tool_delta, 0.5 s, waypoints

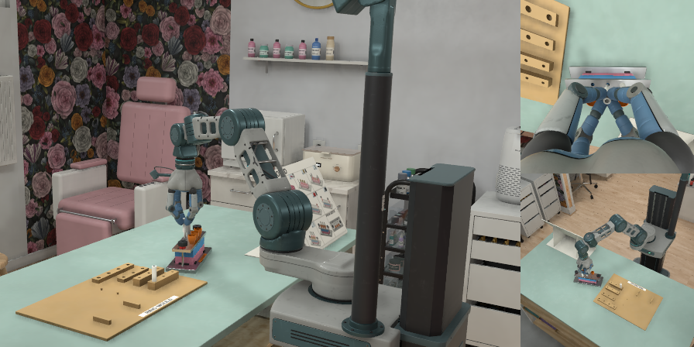R -215 539 1930, 0 100 0, 80 0 60, 8, tips 0 -14 157, 13 0 157, 0 13 157, -13 0 157. Base. Camera 1522, 1 20 98, 100 -3 0

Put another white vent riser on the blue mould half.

R500500511500500500492t500509496i487500493m500486492r514500492 B500500500
